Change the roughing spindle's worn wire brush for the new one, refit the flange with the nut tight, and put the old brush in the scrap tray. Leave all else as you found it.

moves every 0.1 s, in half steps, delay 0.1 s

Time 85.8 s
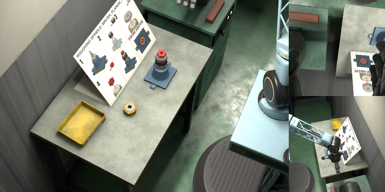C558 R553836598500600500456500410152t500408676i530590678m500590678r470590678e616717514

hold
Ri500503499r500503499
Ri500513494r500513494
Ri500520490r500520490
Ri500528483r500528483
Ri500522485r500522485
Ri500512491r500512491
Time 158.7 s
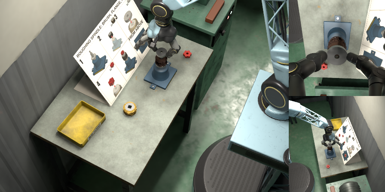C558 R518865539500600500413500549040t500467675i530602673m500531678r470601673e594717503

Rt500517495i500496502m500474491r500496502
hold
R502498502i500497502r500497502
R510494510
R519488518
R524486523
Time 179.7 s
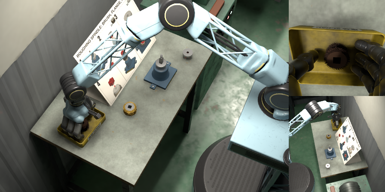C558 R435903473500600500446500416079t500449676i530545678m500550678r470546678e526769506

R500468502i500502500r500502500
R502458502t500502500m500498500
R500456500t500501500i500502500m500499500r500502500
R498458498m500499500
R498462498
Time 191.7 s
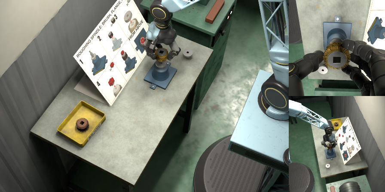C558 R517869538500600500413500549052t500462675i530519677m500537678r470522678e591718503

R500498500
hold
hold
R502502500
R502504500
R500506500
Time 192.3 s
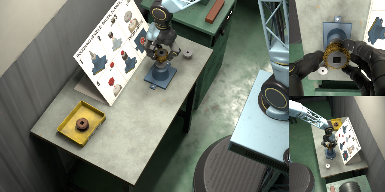C558 R518870538500600500413500549052t500462675i530519677m500537678r470522678e591718503

R500506500500498500500
R500506500
R500506500
hold
hold
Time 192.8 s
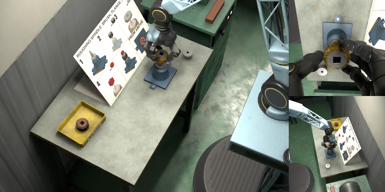C558 R518872538500600500412500548052t500462675i530519677m500537678r470522678e590719504

hold
R500504500
R500512500e495504513
R502516500
R502516500
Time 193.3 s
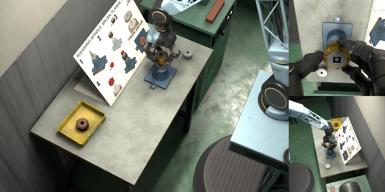C558 R517874538500600500412500548052t500462675i530519677m500537678r470522678e589720505

R500514498
R500514500
R502512500
R502508500
R500506500
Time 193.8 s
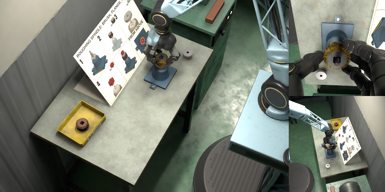C558 R518878538500600500412500548052t500462675i530519677m500537678r470522678e587721507

R500506500
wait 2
R500504500t500510498i500496499m500494499r500494498
Rt500499500i500499500m500499500r500499500
Ri500501500m500501500r500501500
hold
Rt500500499i500502500m500501500r500502500
Rt500499500i500502500m500502500
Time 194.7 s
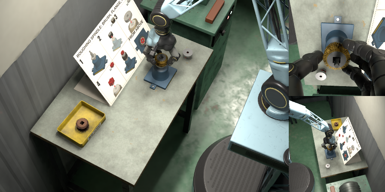C558 R518878538500600500412500548056t500459675i530520677m500538678r470523678e586721508

Rt500495500i500506500m500505500r500506500
Rt500491500i500515500m500509500r500514500
Rt500488500i500523500m500511500r500523499
Rt500492500i500520500m500507500r500518500
Rt500497500i500512500m500503500r500509500
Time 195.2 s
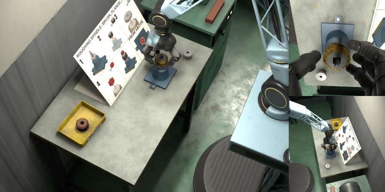C558 R518879538500600500412500548071t500452675i530534678m500547678r470536678e586721508

Rt500501500m500499500
R500490500t500500501i500503500m500499500r500502500
R500470502t500501500
R502456500t500500501i500503500m500501500r500503500
R502452498m500500501
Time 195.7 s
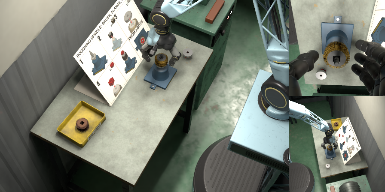C558 R517876539500600500412500548077t500449676i530546677m500549678r470547678e588720507

R500452498t500498500i500503500m500502500r500503500
R498454500i500503501
R500466500
R500484500
hold
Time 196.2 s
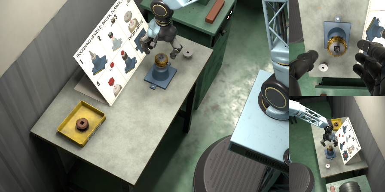C558 R518864538500600500413500548080t500448676i530551678m500551678r470550678e595717501

hold
hold
Rt500498501i500504500m500502501r500505501
Rt500488503i500517500m500512502r500520501
Rt500477504i500547495m500524503r500549495
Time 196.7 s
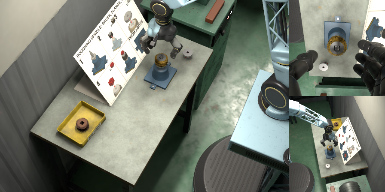C558 R518864538500600500412500548083t500446676i530553678m500552678r470553678e595717501

Rt500467501i500564482m500529501r500560485
Rt500472498i500547484m500528498r500550480
Ri500527484m500517497
Rt500490497i500513490r500513490
Rt500495498
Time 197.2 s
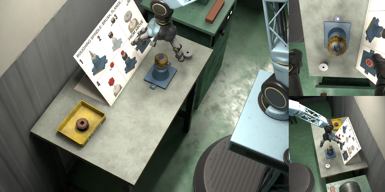C558 R518864538500600500412500548152t500411678i530619662m500589679r470620661e595717501

hold
R507498505t500500499i500501499m500499500
R517496517t500504501i500498502m500493502r500499501
R524496525t500501500i500499500m500499500r500501499
R525496527t500503499i500500499m500498499
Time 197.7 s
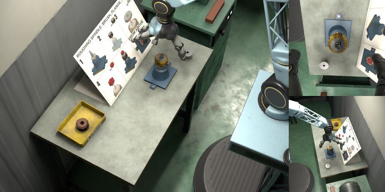C558 R520863541500600500413500548152t500410676i530624657m500586679r470624658e596716501

R526498525t500504500i500501499m500498499
R529502528t500504499m500497499r500501499
R533506531t500504500m500496500
R535508531t500504500m500496500
R537508531t500504500m500496500
